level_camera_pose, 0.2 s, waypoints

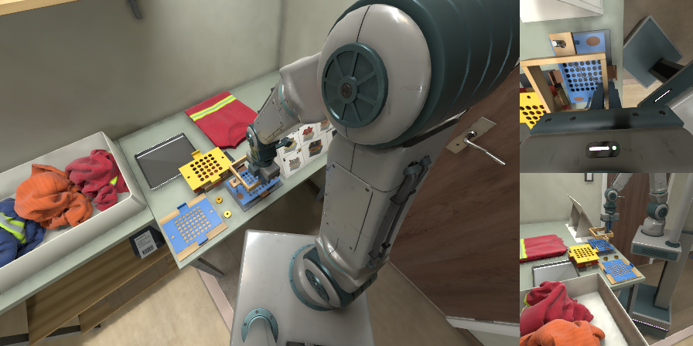R 9 580 344, 0 100 0, 62 0 -79, 7. Base. Head 6 57. Camera 703, 0 84 54, 100 0 0
R502645336500600500562500421007 B500500500 E500500

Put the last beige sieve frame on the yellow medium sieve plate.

R502641336500600500562500421000
